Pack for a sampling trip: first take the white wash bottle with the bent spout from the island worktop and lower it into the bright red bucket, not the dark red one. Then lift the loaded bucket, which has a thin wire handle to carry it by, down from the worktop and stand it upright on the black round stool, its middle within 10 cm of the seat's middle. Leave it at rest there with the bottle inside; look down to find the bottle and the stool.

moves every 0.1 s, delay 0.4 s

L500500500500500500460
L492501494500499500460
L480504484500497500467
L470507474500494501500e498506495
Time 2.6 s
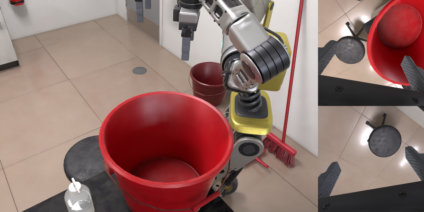C540 R486609507500600500481500402110e528587556 L521609445500600500481500402110e558586392

L463509468500492501500e499504497
L460509466500491501500e498502499
L458511466500490502500e493502499
L458513466499488502500
L458515466499486502500
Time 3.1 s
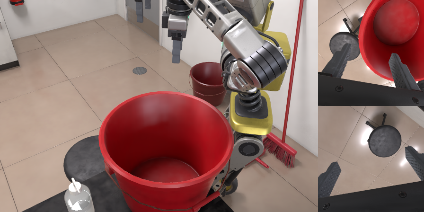C540 R486609507500600500481500402110e528588556 L511612437499600500488500401065e556588391

L458517467499485503500
L458518468499484503500
L459519468499483503500
L459522468499482503500
L459524470499481503500
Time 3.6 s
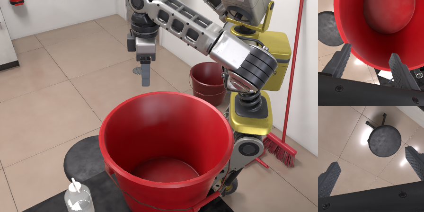C540 R486609507500600500481500402110e528587556 L488619419497600500510500401065e551590390

L460526471499479503500
L461528472498478503500
L462530472498477503500
L464533473498476504500
L466536475497475504500
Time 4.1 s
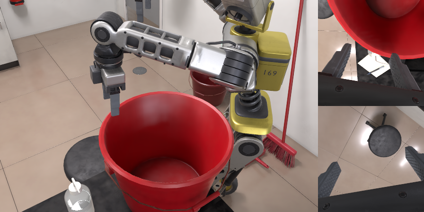C540 R486609507500600500481500402110e528587556 L466631402494600497543500410065e540592392

L470538477497475503500
L475539480497476503500
L482535485498480502500
L490528491499486502500
L495518496499492501500
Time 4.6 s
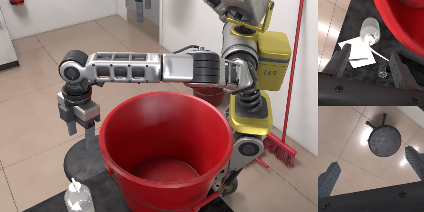C540 R486609507500600500481500402110e528587556 L448647388492599491575500434065e524596398

hold
hold
hold
L500502500
L501510498500496501500
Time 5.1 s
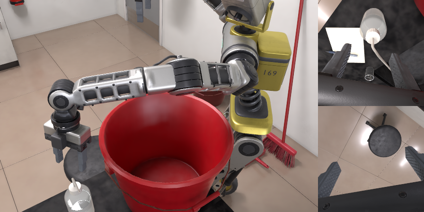C540 R486609507500600500481500402110e528587556 L440664381494599485592499461065e515604402

L502519495500493500500
L502525494500495500500
L500528494
L499527495
L498525496500500500500
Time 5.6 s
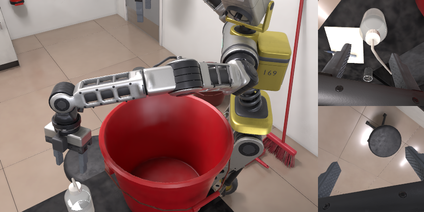C540 R486609507500600500481500402110e528587556 L441666380494599484594500465065e515605401

L498522497
L499520497
L500517497
L499515497
L499509498
